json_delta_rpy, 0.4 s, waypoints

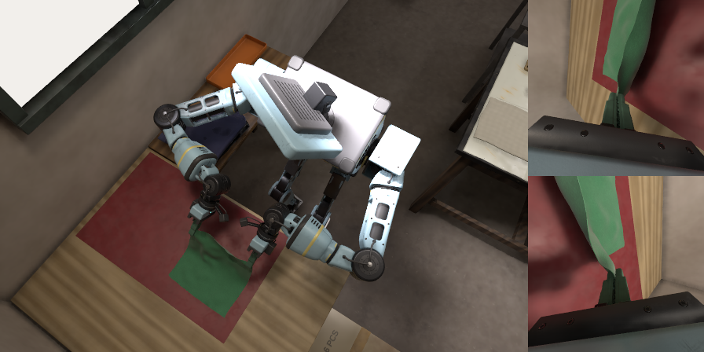R 570 -201 120, 71 -8 -70, 71 2 71, 2. L 550 31 120, 71 -3 -71, -71 -2 -71, 2. Base. Camera 751 224 1364, -36 -24 -90, -55 83 0

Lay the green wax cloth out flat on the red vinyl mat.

{"right": {"position": {"x": -81.0, "y": -2.5, "z": -59.9}, "rotation": {"roll": -0.7, "pitch": 10.1, "yaw": -0.1}, "grip": 0.00}, "left": {"position": {"x": -80.6, "y": -3.0, "z": -59.7}, "rotation": {"roll": -0.5, "pitch": 10.6, "yaw": -0.1}, "grip": 0.01}, "base": {"forward": -0.1, "left": 0.1, "turn_left": 0.0}}
